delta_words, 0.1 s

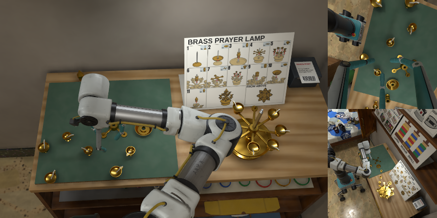R -169 1067 574, 1 100 0, 14 0 99, 53, tips 0 -33 200, 29 17 200, -28 16 200. Base. Camera 1183, 2 83 55, 100 -3 0

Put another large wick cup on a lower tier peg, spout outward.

R left 74 down 13 away 4 ccw 9 close 1t500500500i500500500m499501500 B500500500
